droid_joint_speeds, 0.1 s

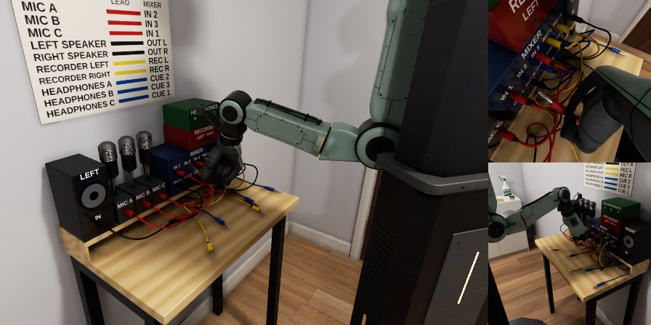R joints -55 -5 109 -12 -89 111, 352 346 120, -7 58 -81, 60 -63 -50, 0, tips 22 46 129, 26 65 131, 8 54 76, -14 51 68. Torso joints 789. Base. Camera -464 469 539, 88 -25 -39, -27 -96 2

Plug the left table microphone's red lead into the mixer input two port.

[0.01, 0.14, -0.34, -0.12, 0.17, 0.61, 1.00, 0.000, 0.000, 0.000, 0.000, 0.000, 0.000, 0.000, 0.000, 0.000, 0.000, 0.000, 0.000, 0.000, 0.000, 0.000, 0.00]
